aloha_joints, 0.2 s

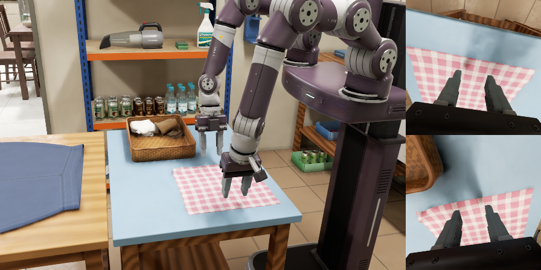R joints -19 50 21 92 -133 -17 63, 434 -10 851, 0 23 -97, -100 -1 0, 44. L joints 14 49 22 95 -140 -22 39, 434 227 849, 1 -24 -97, 100 1 1, 44. Torso joints 776. Base. Camera 756 1064 1398, -24 -89 -40, -97 25 3
[0.241, 0.861, 0.380, 1.654, -2.449, -0.375, 0.673, 0.47, -0.329, 0.872, 0.374, 1.608, -2.319, -0.303, 1.103, 0.46, 0.776, 0.000, 0.000, 0.000]

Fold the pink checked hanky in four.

[0.237, 0.943, 0.361, 1.589, -2.467, -0.373, 0.703, 0.47, -0.333, 0.957, 0.357, 1.526, -2.317, -0.318, 1.099, 0.46, 0.776, 0.000, 0.000, 0.000]
